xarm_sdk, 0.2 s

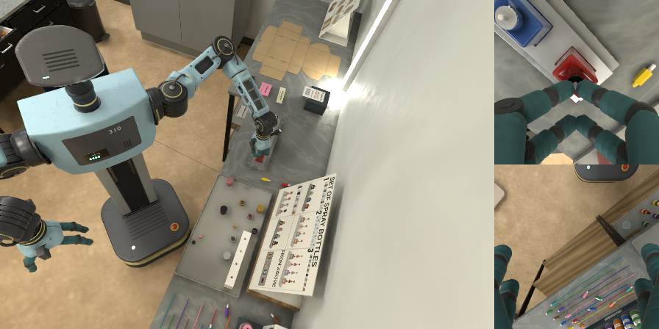R 356 -206 398, 0 0 -100, 0 100 0, 112, tips 19 -66 131, 19 66 131, -19 66 131, -19 -66 131. L 203 547 95, 1 2 -100, 100 -9 0, 0, tips 19 7 129, 19 -9 129, -19 -6 129, -19 6 129. Base. Camera 711 15 1198, -37 35 -86, 51 85 13
right.set_servo_cartesian([355.7, -205.6, 398.4, 179.8, 0.0, -179.9])
right.set_gripper_position(850)
right.move_thumb(18.6, -65.8, 131.2)
right.move_index(18.6, 65.7, 131.2)
right.move_middle(-18.6, 65.7, 131.2)
right.move_ring(-18.6, -65.7, 131.2)
left.set_servo_cartesian([203.2, 547.3, 94.6, 179.7, -1.3, 84.7])
left.set_gripper_position(3)
left.move_thumb(18.6, 7.1, 129.3)
left.move_index(18.6, -9.5, 129.1)
left.move_middle(-18.6, -6.1, 129.1)
left.move_ring(-18.6, 5.7, 129.3)
base.move(0.0, 0.0, 0.0)

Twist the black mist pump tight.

right.set_servo_cartesian([356.7, -203.6, 398.8, 180.0, 0.0, -179.9])
left.set_servo_cartesian([199.9, 548.1, 85.2, 180.0, -0.3, 79.6])
left.set_gripper_position(0)
left.move_thumb(18.3, 1.5, 127.7)
left.move_index(18.6, 1.2, 125.2)
left.move_middle(-18.6, 2.0, 125.1)
left.move_ring(-18.6, -2.3, 125.3)
